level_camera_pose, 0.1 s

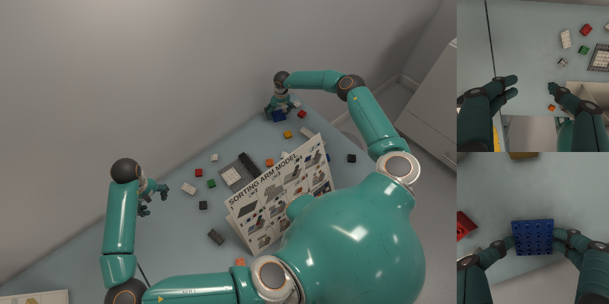R 141 1120 861, -1 100 0, -97 -1 -22, 58, tips 0 -37 140, 12 38 142, -12 38 142. L -323 867 332, 0 100 0, 81 0 59, 49, tips 0 34 145, 12 -32 146, -12 -32 146. Base. Camera 1932, -8 86 51, 100 9 0
R535780465499600500403499478058t500500500i500500500m500500500 L419717333500600500581500559049t500500500i500500500m500500500 B500500500

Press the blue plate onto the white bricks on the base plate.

R536781465500600500403500478056t500500501i500498500m500498500 L419717333500600500581500559050
